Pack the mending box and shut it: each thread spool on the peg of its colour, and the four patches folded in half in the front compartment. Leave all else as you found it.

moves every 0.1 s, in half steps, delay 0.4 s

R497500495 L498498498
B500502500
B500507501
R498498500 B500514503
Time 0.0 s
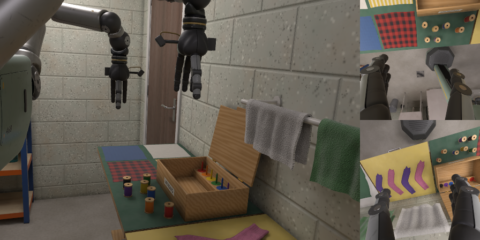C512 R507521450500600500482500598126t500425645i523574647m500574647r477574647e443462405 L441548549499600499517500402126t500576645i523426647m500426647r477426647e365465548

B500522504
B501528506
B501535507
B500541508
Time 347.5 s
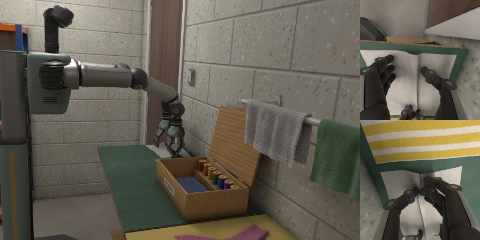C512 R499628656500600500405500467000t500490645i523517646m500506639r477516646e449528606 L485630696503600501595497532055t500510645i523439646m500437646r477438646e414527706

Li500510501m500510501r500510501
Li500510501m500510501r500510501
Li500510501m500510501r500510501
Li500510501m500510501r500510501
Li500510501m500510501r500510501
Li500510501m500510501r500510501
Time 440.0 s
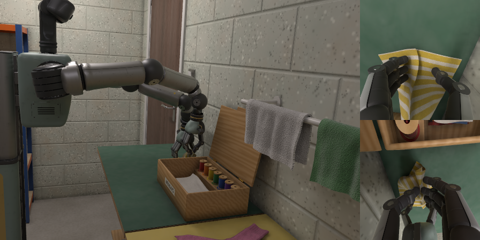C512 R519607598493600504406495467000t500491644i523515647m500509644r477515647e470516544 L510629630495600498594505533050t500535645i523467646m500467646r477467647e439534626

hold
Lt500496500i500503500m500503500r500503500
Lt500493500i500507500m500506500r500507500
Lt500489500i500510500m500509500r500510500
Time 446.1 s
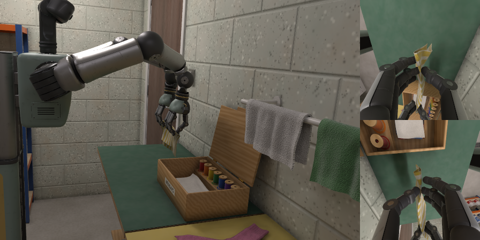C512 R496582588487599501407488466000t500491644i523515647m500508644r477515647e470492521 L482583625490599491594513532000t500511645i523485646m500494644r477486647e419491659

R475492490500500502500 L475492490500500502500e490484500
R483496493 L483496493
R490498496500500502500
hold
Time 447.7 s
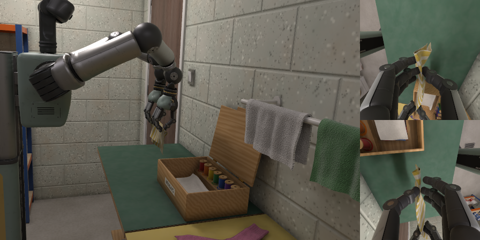C512 R484579584485599500407486467000t500491644i523515647m500508644r477515647e469487515 L471580621488599490594515532000t500511645i523485646m500494644r477486647e414486662

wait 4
B500496500
B500488500
B500477500
L501498492 B500465500
B500455500
B500447500
B500441501
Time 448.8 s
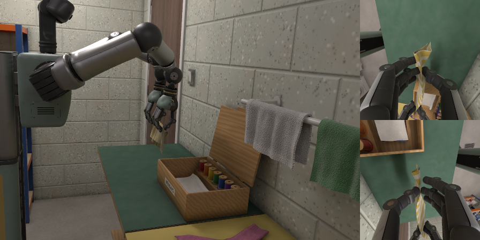C512 R484579582485599500407486467000t500491644i523515647m500508644r477515647e471487510 L472580619488599490594515532000t500511645i523485646m500494644r477486647e416486658

B500437501
B500435500
B500434500
B500435500
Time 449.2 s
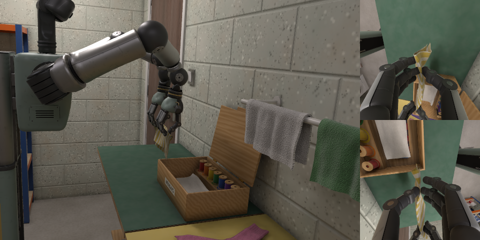C512 R492579562485599500407486467000t500491644i523515647m500508644r477515647e478487490 L479580599488599490594515532000t500511645i523485646m500494644r477486647e424486637

B499437500
B499443500
B500451500
B500460500
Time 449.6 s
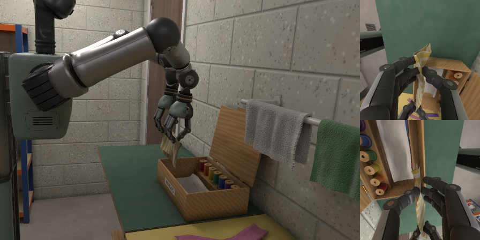C512 R501579536485599500407486466000t500491644i523515647m500508644r477515647e488487463 L489580573488599490594515532000t500511645i523485646m500494644r477486647e433486610

B500469500
B500480500
B500490500
hold
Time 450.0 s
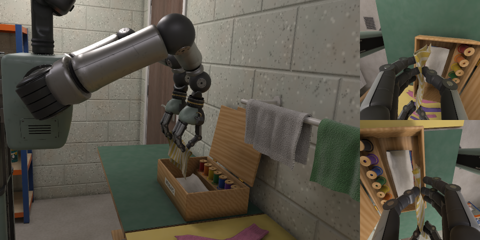C512 R510579512485599501407486466000t500491644i523515647m500508644r477515647e495487443 L497580550488599491594514532000t500511645i523485646m500494644r477486647e441486590

hold
hold
hold
hold
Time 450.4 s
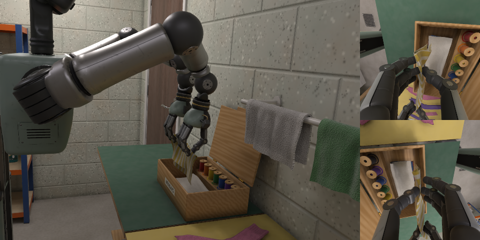C512 R512579506485599500407486466000t500491644i523515647m500508644r477515647e497487437 L499580543488599490594515532000t500511645i523485646m500494644r477486647e442486584

hold
hold
hold
hold
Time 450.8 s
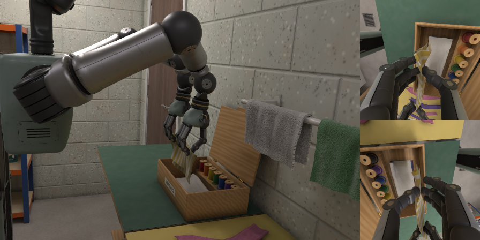C512 R512579506485599500407486466000t500491644i523515647m500508644r477515647e497487437 L499580544488599490594515532000t500511645i523485646m500494644r477486647e442486584

hold
R492500499 L494500499
R488500498 L488500498
R480500497500500502500 L481502495
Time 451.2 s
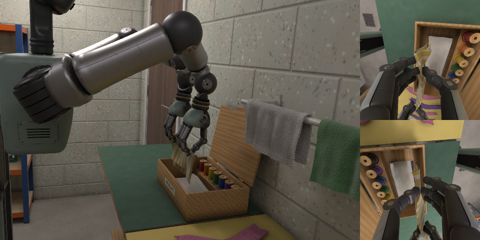C512 R512579506485599500407486466000t500491644i523515647m500508644r477515647e497487437 L499580544488599490594515532000t500511645i523485646m500494644r477486647e442486584

R474500496 L475502494500502502500
R468502495500502502500 L470504495
R465504494500502502500 L467506492499502504500
R463508494499500504500 L463508492
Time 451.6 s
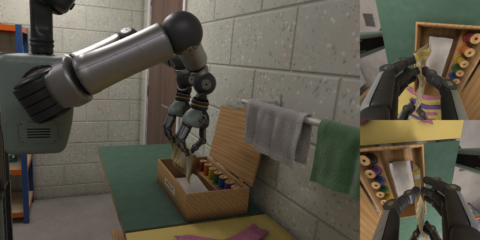C512 R511579506485599500407486467000t500491644i523515647m500508644r477515647e497487437 L498580544488599490594515532000t500511645i523485646m500494644r477486647e441486586

R465510494499500504500 L463512492499500504500
R469514493497500504500 L467516492499500504500
R475518492497500504500 L471520491497500504500
R479524492499500506500 L475526492497500504500
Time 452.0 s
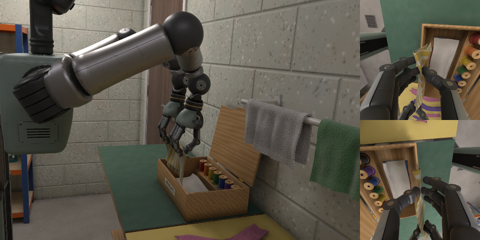C512 R504580505483599500407484467000t500491644i523515647m500508644r477515647e498488434 L491582542486598490594517530000t500511645i523485646m500494644r477486647e440487589

R483528493499500506500 L479530492499500506500
R489530496497500506500m500491496 L489532494499500506500
R496532497497500506500 L496534497497502506500
R506532501499500506500 L506532501497502508500
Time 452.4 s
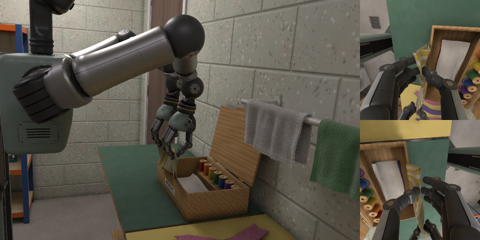C512 R498584504480598499407481468000t500491644i523515647m500508644r477515647e499491434 L485586541483598489593519530000t500511645i523485646m500494644r477486647e439490592

R511532504499500508500 L511530504497500508500
R519526507499500508500 L521524506497500508500
R525520508499500508500 L527520509497500508500
R529518509499500506500 L531516511497500506500
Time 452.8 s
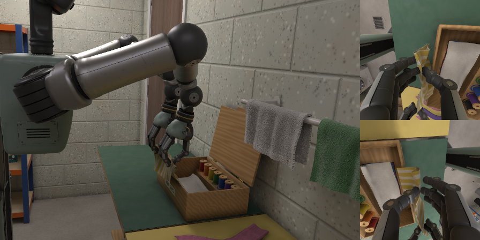C512 R496591503475597497408476468000t500490644i523515647m500507644r477515647e501495436 L483593540479597488593524529000t500511645i523485646m500494644r477486647e443495591

R527518509501498506500 L529516509495500505500
R527518509501498506500 L527516509495500505500
R527518509499500504500 L527518509
R525522508 L527520509e523512470
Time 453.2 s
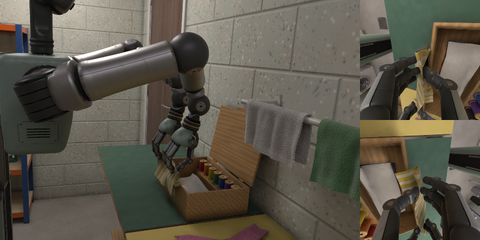C512 R501596505469595496410470468000t500490644i523515647m500507644r477515647e502499441 L488599542473595485591531529000t500511645i523485646m500494644r477486647e447498587

R523522508 L523522508500500500500
R523524508 L521522508
R523524508 L521522506
R523524508 L523522506
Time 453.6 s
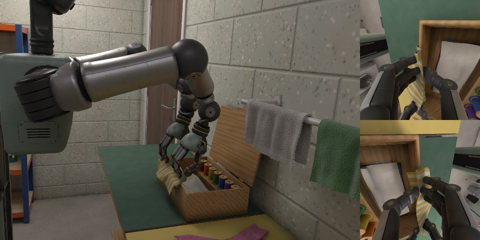C512 R508601507466594495412466468000t500490644i523515647m500507644r477515647e502503447 L495603544470594483590534528000t500511645i523485646m500494644r477486647e452502582

R523524508500500498500 L523524508
R521526506501500494500 L521526508503500494500
R519526505502502490500 L519526507506498491500
R517524507502502486500 L517524505506498489500
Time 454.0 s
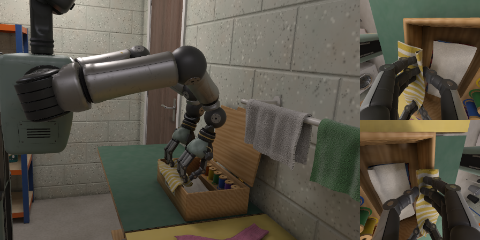C512 R513606509466594495412466468000t500490644i523515647m500507644r477515647e502507452 L500608546469594483590534527000t500511645i523485646m500494644r477486647e456505577

R519526507503500484500 L519524505506500487500
R521522508505500483500 L521522508507500483500
R523518508507502481500e504504490 L521520508508498479500
R521514508508502479500e501496492 L519514505510498479500
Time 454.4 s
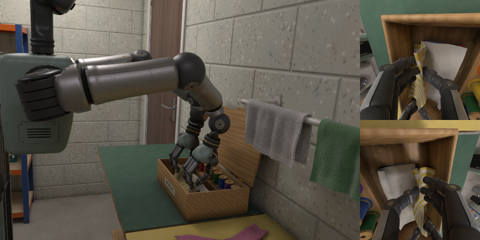C512 R518612511470595496410470468000t500490644i523515647m500507644r477515647e502510454 L505614547473595485591530529000t500511645i523485646m500494644r477486647e457509576

R519510505506502477500e501496494 L517508505510498479500
R515504505506502479500e503502492 L515504505507500481500
R511502504505500483500 L511504504507500483500
R508502501502500488500 L508502503506500489500
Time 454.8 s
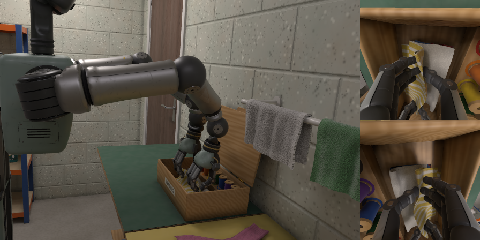C512 R524618513483598500407484468000t500490644i523515647m500507644r477515647e503511453 L511619549486598490594517530000t500511645i523485646m500494644r477486647e456510578

R506500501501500492500 L504500501503500492500
hold
L498498500
hold
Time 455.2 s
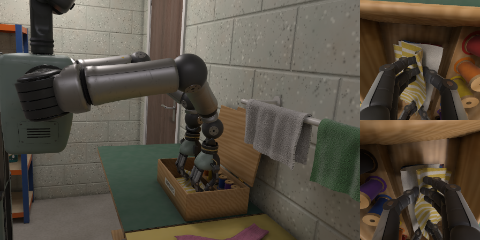C512 R528619514497600503405498468000t500490644i523515647m500507644r477515647e503510450 L514621550499600496595503531000t500512645i523485646m500494644r477486647e455510581

hold
hold
hold
hold
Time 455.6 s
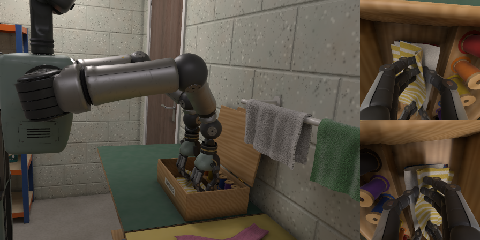C512 R528619514499600503405500468000t500490644i523515647m500507644r477515647e503510450 L515620551501600496595500531000t500512645i523485646m500494644r477486647e454510581

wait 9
R498498500500500502500 L496498499500500502500
R496496499499500504500 L494496501499498504500
R494496497497500506500 L492496501499498504500
R492496497497500506500 L492496499499500506500
R490496498499500506500 L490496498499500506500
R490498496499500506500 L489498496499500504500
R490500496 L489498496497500504500
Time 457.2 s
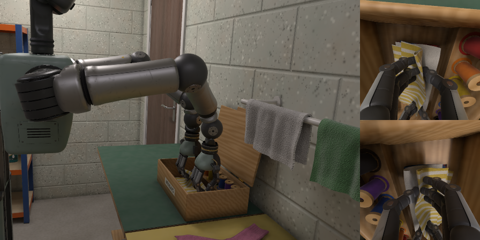C512 R528619514496600502405497468000t500490644i523515647m500507644r477515647e503510451 L514620551498600496595503532000t500512645i523485646m500494644r477486647e455510581

R492500497497500504500 L490498496497500504500
R492498497 L492498499
L494500499500500502500
R496498497 L494498499
